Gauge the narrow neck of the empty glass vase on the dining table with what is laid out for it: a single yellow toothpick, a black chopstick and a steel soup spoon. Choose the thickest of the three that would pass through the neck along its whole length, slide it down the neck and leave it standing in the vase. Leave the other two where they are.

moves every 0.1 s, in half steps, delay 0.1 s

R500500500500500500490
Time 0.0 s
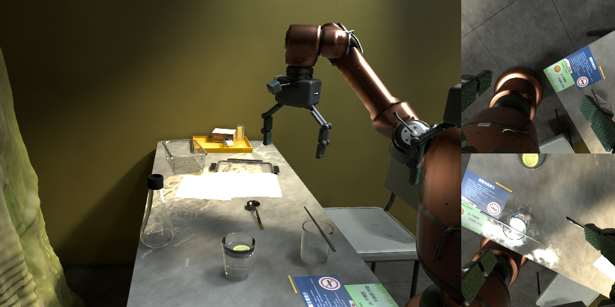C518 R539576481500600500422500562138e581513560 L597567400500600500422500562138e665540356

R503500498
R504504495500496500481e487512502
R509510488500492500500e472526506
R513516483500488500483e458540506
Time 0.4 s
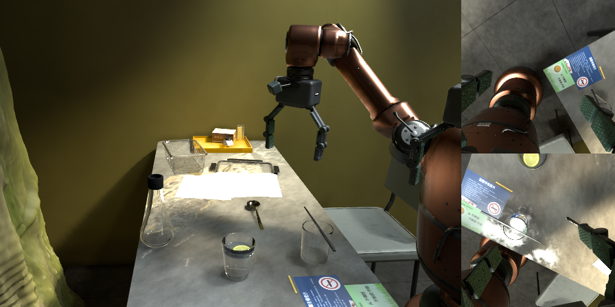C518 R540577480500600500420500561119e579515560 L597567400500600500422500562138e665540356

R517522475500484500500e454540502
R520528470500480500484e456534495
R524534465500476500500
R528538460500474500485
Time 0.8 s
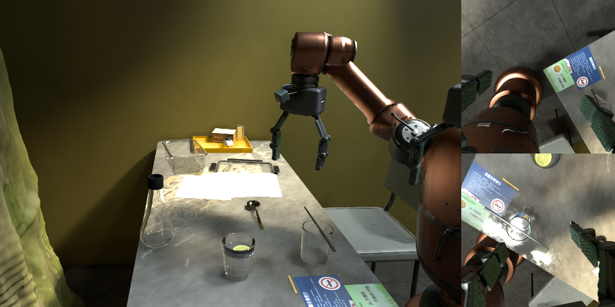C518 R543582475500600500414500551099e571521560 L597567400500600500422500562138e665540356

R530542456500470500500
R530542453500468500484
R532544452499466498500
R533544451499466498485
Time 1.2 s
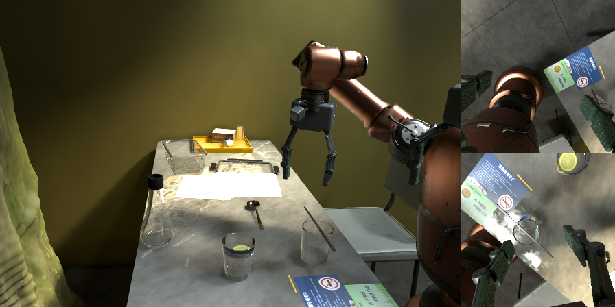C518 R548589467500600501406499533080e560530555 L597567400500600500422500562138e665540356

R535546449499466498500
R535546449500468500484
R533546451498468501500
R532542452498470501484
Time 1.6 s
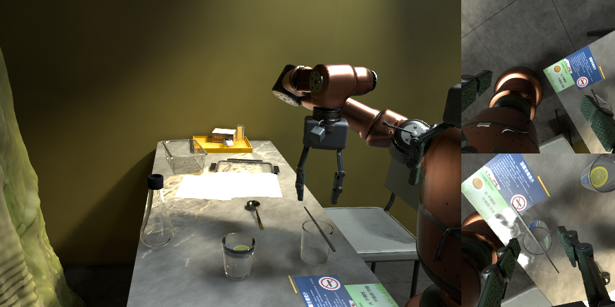C518 R554598458500600500401500513060e544550545 L597567400500600500422500562138e665540356

R531538455500470500500 L503498500
R528536457500474500500
R524532462500476500500e472540451
R520528470499480498500e486518468
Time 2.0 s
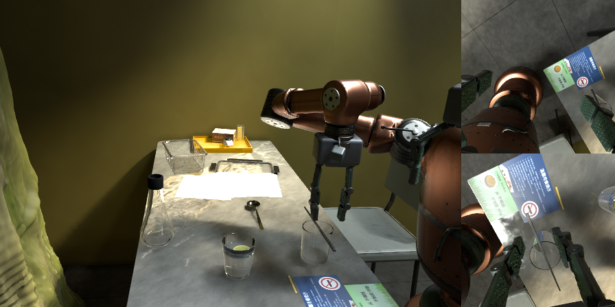C518 R559605451500600501400500496050e537562534 L597567400500600500422500562138e665540356

R515518479499484498500e494500482
R512512486500490500500
R507506492
R505504496
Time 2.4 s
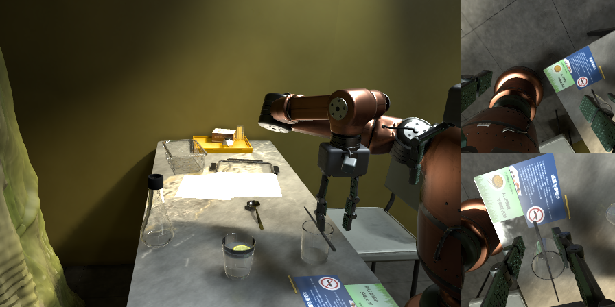C518 R561607447500600501401500489050e535563530 L597567400500600500422500562138e665540356

hold
hold
hold
R501504502499498498497
R501512502
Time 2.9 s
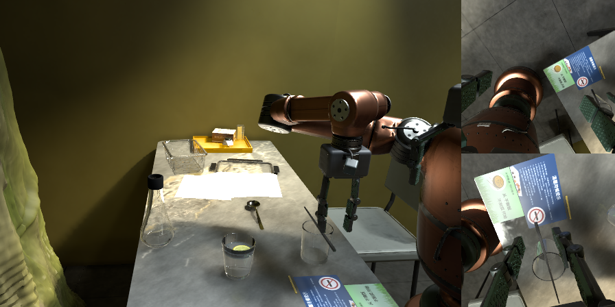C518 R561608447500600500401500489050e535563530 L597567400500600500422500562138e665540356

R501524502500500500494
R500532503500500500493
R500540503
R500544503
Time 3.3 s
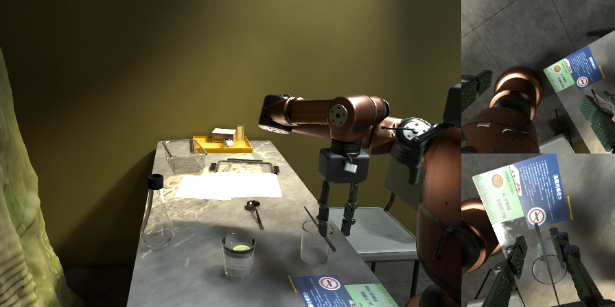C518 R561611448500600500401500488040e536564531 L597567400500600500422500562138e665540356

R500546503
R502542499e495562494
R502532499e493592483
R500524500e495604476
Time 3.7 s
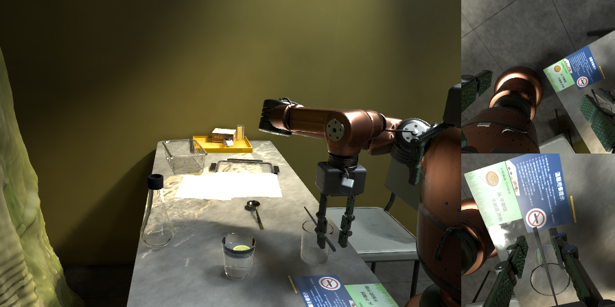C518 R561619448500600500401500488040e536568533 L597567400500600500422500562138e665540356

R498514501e498570484
Re500534490
hold
R502500499501500502460
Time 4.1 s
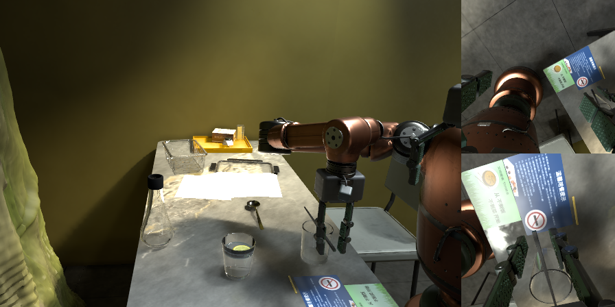C518 R561622448501600500401500488040e535582530 L597567400500600500422500562138e665541356

hold
hold
R501498502
hold
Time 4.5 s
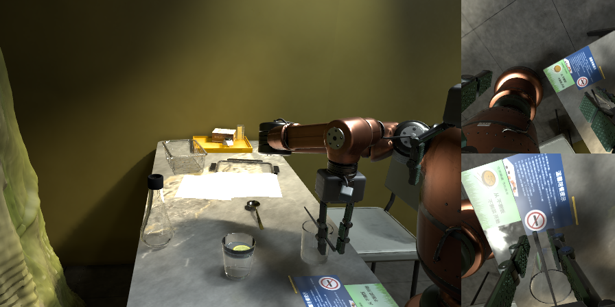C518 R561623448500600500401500488029e535583529 L597567400500600500422500562138e665540356

hold
hold
hold
hold
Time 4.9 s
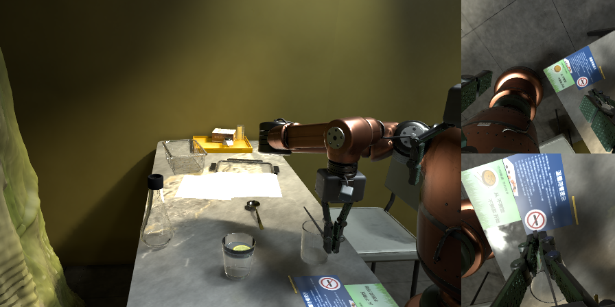C518 R561622448500600500401500488005e535582529 L597567400500600500422500562138e665540356

hold
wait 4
R500496500 L503496500
R500488500e502478506 L503488500e505486504
R501476502e504458509 L502474503e508472507
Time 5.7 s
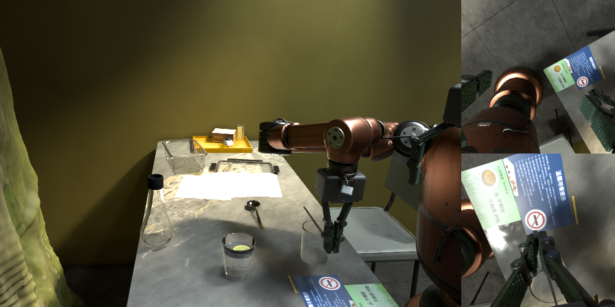C518 R561622448500600500401500488005e535582529 L597567400500600500422500562138e665540356

R503460500498500501500e507442512 L502460503e511456512
R504450502e508436511 L504450505498500501500e512448516
R501440502e509432508 L503440500e513440518
R501438502e508434507 L503438500e511440519
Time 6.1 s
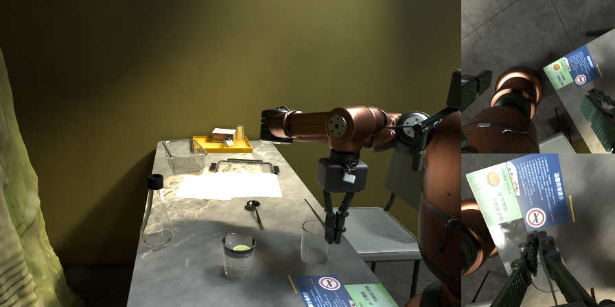C518 R561614448499600500401499488005e536570531 L598558400500600499422500562138e667531359

R502444499e508442504 L502446499e511446514
R502446499e508446504 L500448500e511448514
R500448500e508446504 L500448500e511446514
R500446500e508446504 L501446502e511446514
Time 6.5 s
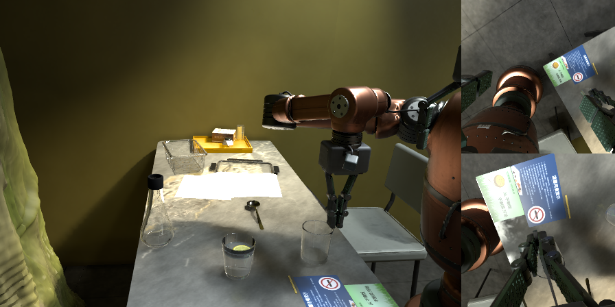C518 R561605448500600500401500488005e537562532 L598549400500600500422500562138e668523361

R500444500e508444504 L501444502e509444516
R502444499e507444502 L500446500e508444514
R500446500e508444504 L499446498e508446514
R500448500e508446504 L502448499e508448511
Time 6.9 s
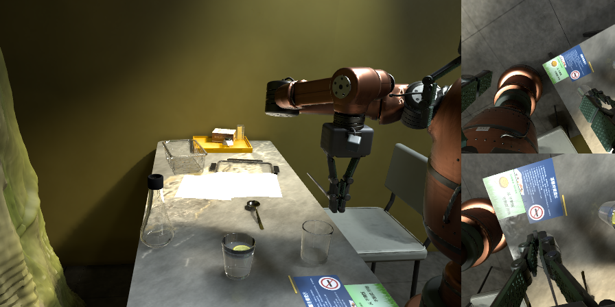C518 R561594448500600500401500488005e539550532 L597538400500600499422500562138e670511364

R500446500e507444502 L502446499e508446511
R502446499e507444502 L502446499e507446512
R502446499e507444502 L500446500e506448511
R503448500e507444502 L500448500e506448511
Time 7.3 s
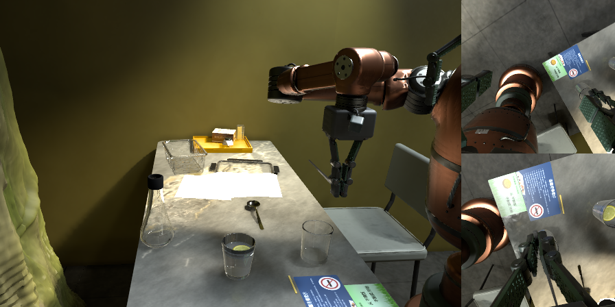C518 R561584448500600500401500488005e540540532 L598529400500600499422500562138e671501366

R500444500e505442504 L500446500e506446511
R500448500e504446502 L499450498e503452510
R500454500e504452502 L499456498e502460509
R500466500e504460502 L499466498502500499500e501468504
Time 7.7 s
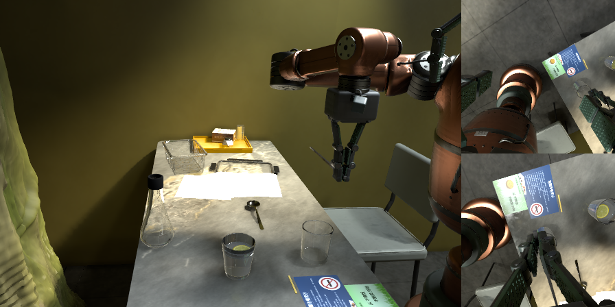C518 R561575448500600500401500488005e541530533 L597520400500600499422500562138e672493368

R500478500e504468502 L500478500e501476502
Re503482500 L502490499
hold
hold
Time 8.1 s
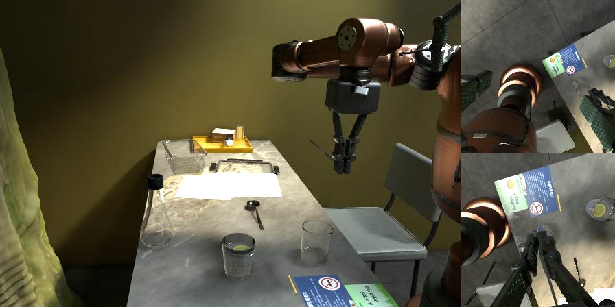C518 R561573448499600500401499488005e541527533 L597518400500600500422500562138e672490368

hold
hold
hold
hold
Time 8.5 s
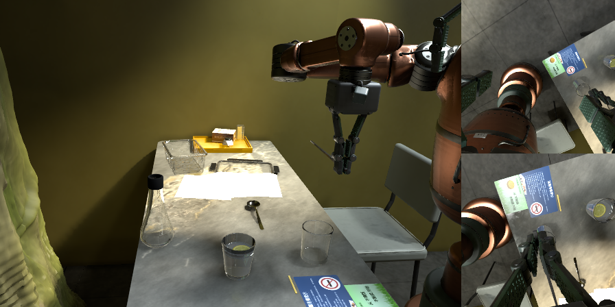C518 R561572448499600500401499488005e541526533 L597517400500600500422500562138e672490368

Re501520494
Re502538489
Re502548486
R498498501
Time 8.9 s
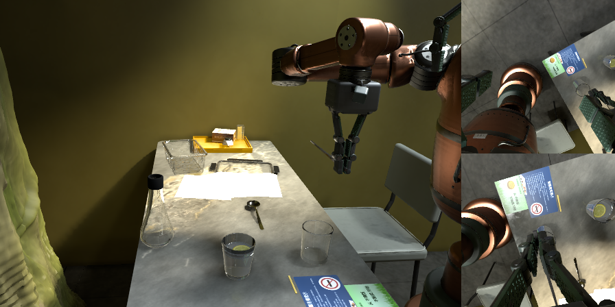C518 R561572448500600499401500488005e542531532 L597517400500600500422500562138e672489368

R496498501500502500500
R488494504496502501500
R482490506494502502500
R474486509490502503500
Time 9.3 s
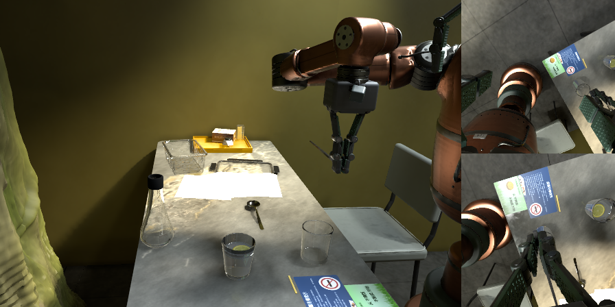C518 R559572448499600498401499489005e542532534 L597517400500600500422500562138e672490368

R468484511487504502500
R465482513485504503500
R461478514482506503500
R456476518481506504500
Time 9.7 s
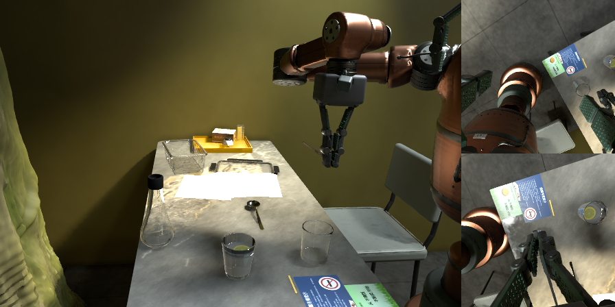C518 R554569450498600490400497491005e543530541 L597517400500600500422500562138e672490368

R450474520480506503500e526474573
R445472520478506504500
R441470521476508505500
R437466522475508506500
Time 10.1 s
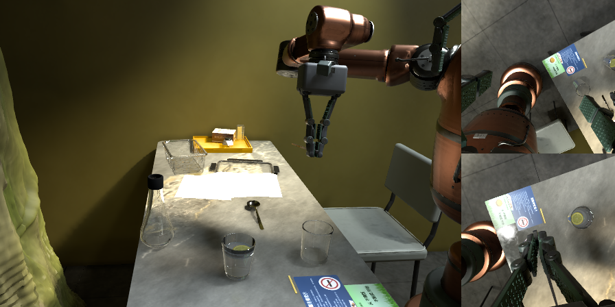C518 R545565454496597477400495496005e548525553 L597517400500600500422500562138e672490368

R432466523473508507500
R431466524472508506500
R429468525472510506500
R426468525470510507500
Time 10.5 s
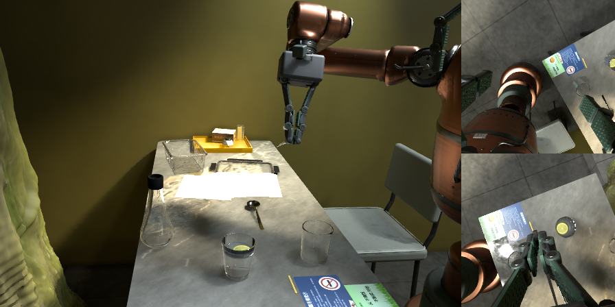C518 R531558458491591459400491503005e556528568 L597517400500600500422500562138e672490368

R425468526470510507500
R420468527468510507500
R419468528468510507500
R417468529468512507500
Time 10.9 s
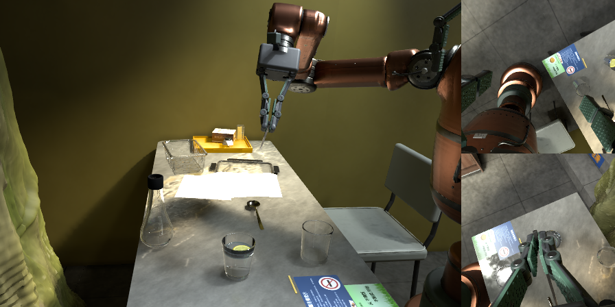C518 R517552463485581443401489511005e561542572 L597517400500600500422500562138e672490368

R418466531468512507500
R419468532466512508500
R419470532466510508500
R419474532468510507500
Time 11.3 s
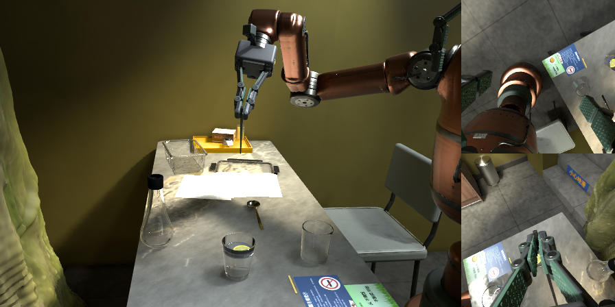C518 R502547469478566429403488519005e565554573 L597517400500600500422500562138e672490368

R420474529468510507500
R420476527468512507500
R420476527468512507500
R421480528468512507500
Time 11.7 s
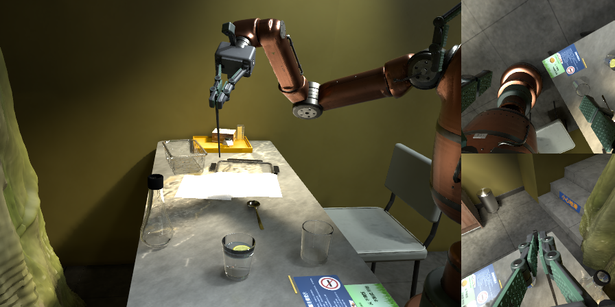C518 R487542474471550418404490527005e566562570 L597517400500600500422500562138e672490368

R423484530469510508500
R429486528470510507500
R432488525472510506500
R436490525474510505500
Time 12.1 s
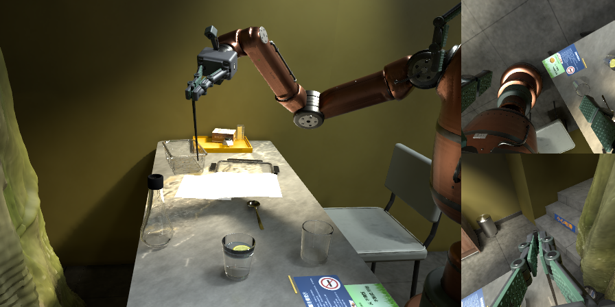C518 R476540478466535413406492534005e567567567 L597517400500600500422500562138e672490368

R438496524474510505500
R441498521474508505500
R445500520476508505500
R449496518479508505500
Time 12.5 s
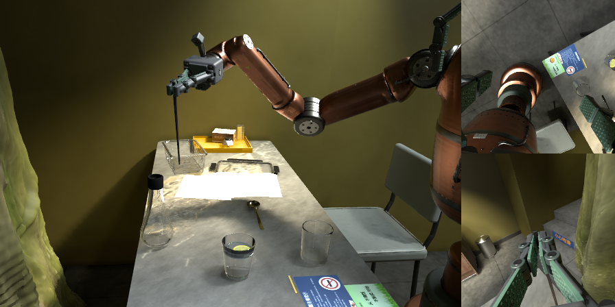C518 R463539483460517410408496540005e566572559 L597517400500600500422500562138e672490368

R455498516482506503500
R461498514484506502500
R466498515485506503500
R472498513487504502500
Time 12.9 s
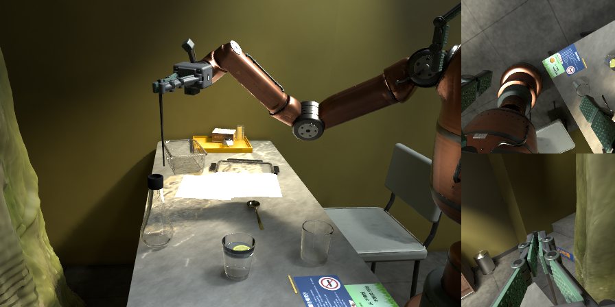C518 R456539485457508410410498543005e564574556 L597517400500600500422500562138e672490368

R477498509490504503500
R484498505
R490498503496502501500
hold
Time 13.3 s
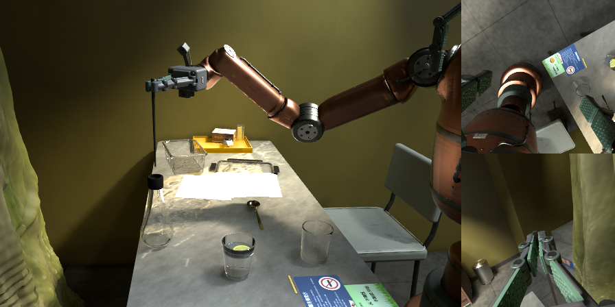C518 R452539487455502411411499545005e563574553 L597517400500600500422500562138e672490368

hold
hold
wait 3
R504498499
hold
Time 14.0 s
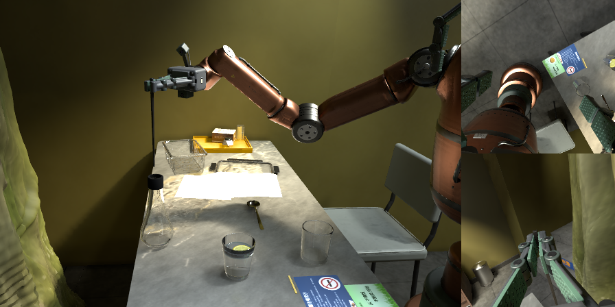C518 R452539487455502411411500545005e563575552 L597517400500600500422500562138e672490368

hold
R500498500
hold
hold
R503500500
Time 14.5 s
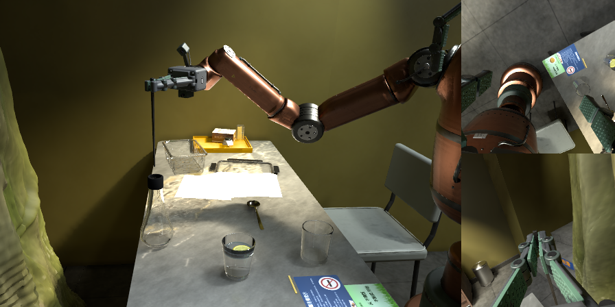C518 R452539487455502411411500545005e563575552 L597517400500600500422500562138e672490368

R503504500
R503508500
R503514500
R503518500
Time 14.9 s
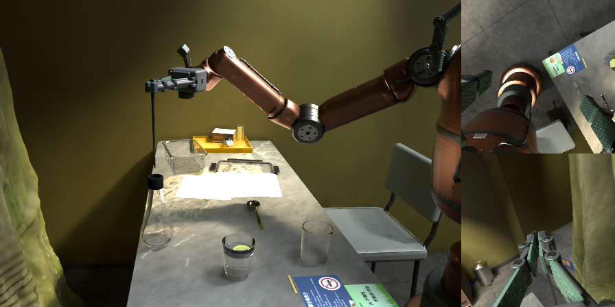C518 R452540487455502411411500545005e563575552 L597517400500600500422500562138e672490368

R503522500
R501528502
R501532502
R501536502
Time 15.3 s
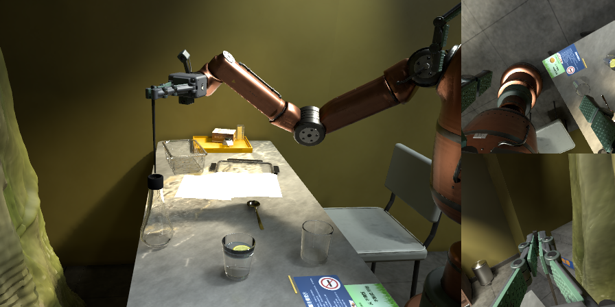C518 R452544487455502411411500545005e565577552 L597517400500600500422500562138e672490368

R501536502
R501538502
R501542502
R503546500
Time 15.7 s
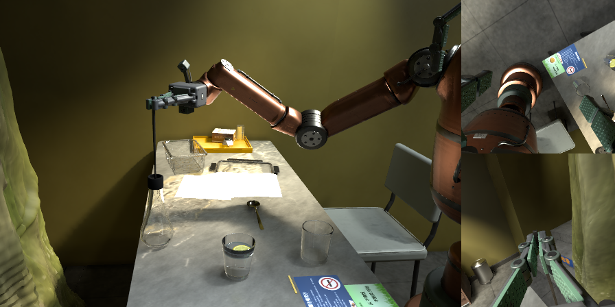C518 R452552488455501411411500545005e567580551 L597517400500600500422500562138e672490368

R502546499
R502548499
R503550500
R503550500
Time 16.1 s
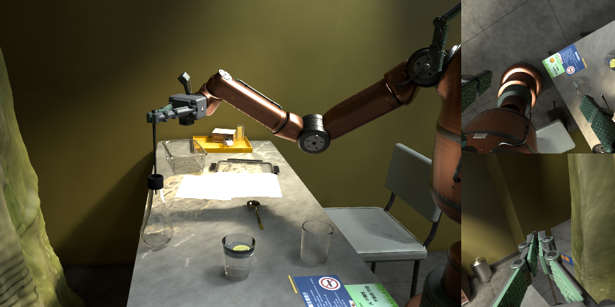C518 R452561488455501411411500545005e569583549 L597517400500600500422500562138e672490368

R503550500
R502548499
R500548497
R500548497
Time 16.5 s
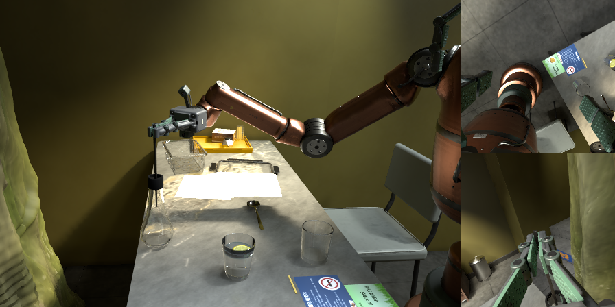C518 R452569488455501411411500545005e570586548 L597517400500600500422500562138e672490368

R502546499
R501544502
R500542500
R502540499
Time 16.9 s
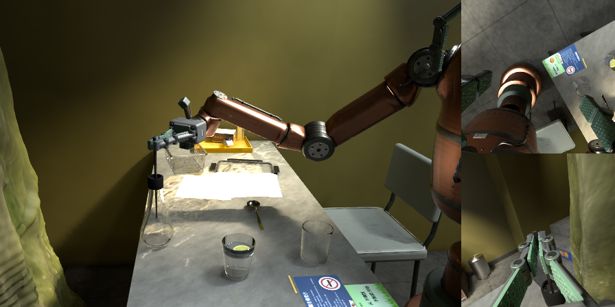C518 R452577487455501411411500545005e571588546 L597517400500600500422500562138e672490368

R502536499
R502532499
R502526499
R502522499
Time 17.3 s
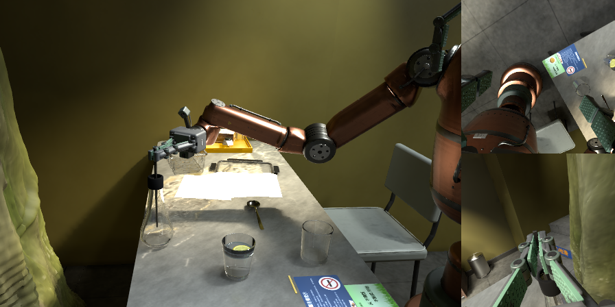C518 R452584487455501411411500545005e572589544 L597517400500600500422500562138e672490368

R500518500
R500512500
R500508500
hold
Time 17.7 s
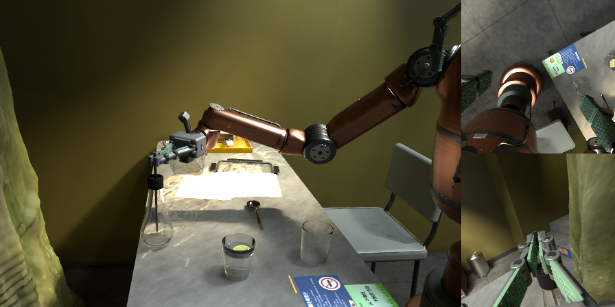C518 R452587487455501411411500545005e572589543 L597517400500600500422500562138e672490368

R503502500
hold
hold
R500498500
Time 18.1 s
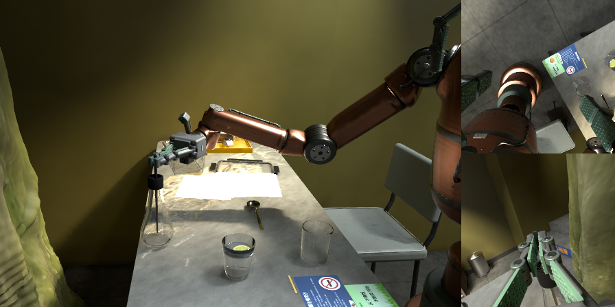C518 R452588487455502411411500545005e572590543 L597517400500600500422500562138e672490368

hold
R500500500
R500502500
R500504500
R500504500
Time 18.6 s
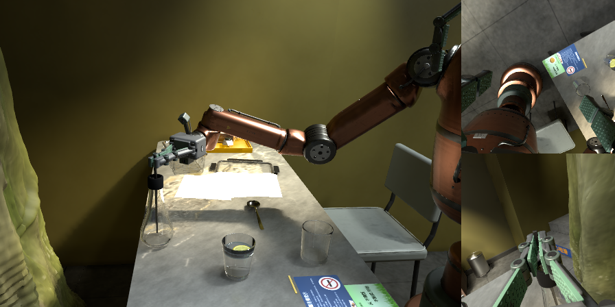C518 R452588487455502411411500545005e572589543 L597517400500600500422500562138e672490368

R501504502
R501506502
R501506502
R503506500
